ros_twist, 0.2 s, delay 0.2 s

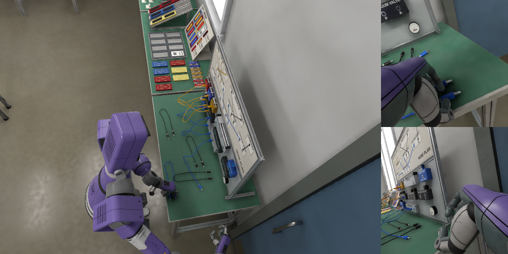R 474 -264 120, -10 86 -50, 80 37 47, 12, tips 18 28 106, 18 66 108, 6 43 74, -10 40 66. L 255 -11 3, 4 -27 -96, -100 3 -4, 9, tips 18 -30 107, 18 -64 108, 6 -43 74, -10 -40 66. Base. Camera 167 -446 1576, 17 50 -85, 98 -19 8

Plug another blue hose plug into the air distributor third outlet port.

right_twist: {linear: {x: 0.000, y: 0.000, z: 0.000}, angular: {x: 0.00, y: 0.00, z: 0.00}}
right_gripper: {position: 0.012}
right_thumb: {thumb_x: 0.000, thumb_y: 0.000, thumb_z: 0.000}
right_index: {index_x: 0.000, index_y: 0.000, index_z: 0.000}
right_middle: {middle_x: 0.000, middle_y: 0.000, middle_z: 0.000}
right_ring: {ring_x: 0.000, ring_y: 0.000, ring_z: 0.000}
left_twist: {linear: {x: 0.000, y: -0.004, z: 0.008}, angular: {x: 0.00, y: 0.00, z: 0.00}}
left_gripper: {position: 0.010}
left_thumb: {thumb_x: 0.000, thumb_y: 0.000, thumb_z: 0.000}
left_index: {index_x: 0.001, index_y: -0.003, index_z: -0.006}
left_middle: {middle_x: 0.000, middle_y: 0.000, middle_z: 0.000}
left_ring: {ring_x: 0.000, ring_y: 0.000, ring_z: 0.000}
cmd_vel: {linear: {x: 0.000, y: 0.000}, angular: {z: 0.00}}
